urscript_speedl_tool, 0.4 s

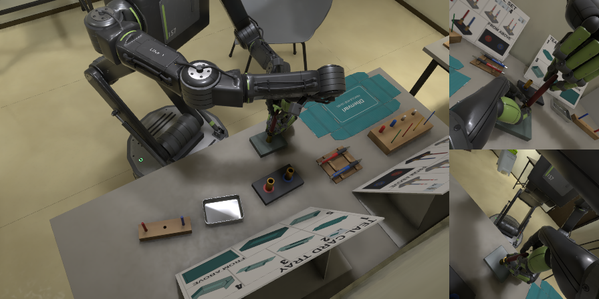R 168 747 606, 0 100 1, -74 -1 67, 0, tips 15 37 124, 16 57 125, 6 45 63, -10 43 56, -22 42 51. L 170 833 610, -57 31 -76, -80 0 60, 0, tips 16 -36 124, 16 -56 125, 7 -45 63, -10 -43 56, -22 -42 51. Base. Camera 1640, 2 84 54, 100 -3 0

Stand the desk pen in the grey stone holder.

speedl(in_tool([0.000, 0.000, 0.000, -0.02, 0.01, -0.55]), a=5) # right
rq_move(255) # right
set_thumb([-0.004, -0.015, 0.007]) # right
set_index([-0.004, 0.013, 0.007]) # right
set_middle([0.000, -0.002, 0.004]) # right
set_ring([0.000, 0.000, 0.000]) # right
set_little([0.002, 0.000, 0.003]) # right
speedl(in_tool([0.000, 0.000, 0.001, 0.00, 0.00, 0.00]), a=5) # left
rq_move(255) # left
set_thumb([0.000, 0.000, 0.000]) # left
set_index([0.000, 0.000, 0.000]) # left
set_middle([0.000, 0.000, 0.000]) # left
set_ring([0.000, 0.000, 0.000]) # left
set_little([0.000, 0.000, 0.000]) # left
set_base([0.000, 0.000, 0.000])
